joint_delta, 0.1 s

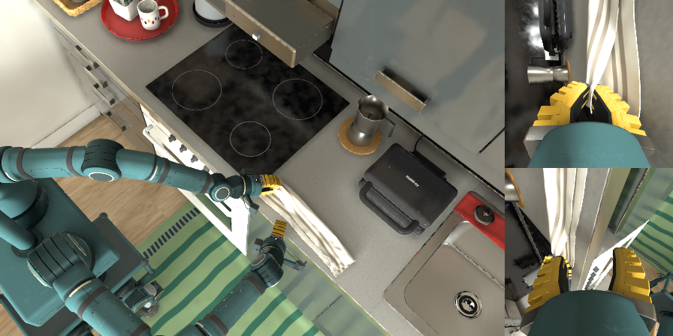R joints -89 -66 -98 94 121 -41 50, 548 -500 933, 64 34 -69, -61 -32 -72, 61. L joints -50 86 -17 56 42 -19 58, 666 -377 936, 79 -48 -37, -32 20 -93, 0. Torso joints 106. Camera 170 -710 2226, 34 30 -89, 71 -71 3

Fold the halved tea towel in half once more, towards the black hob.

R500500500500500500500499 L500500500500500500500499
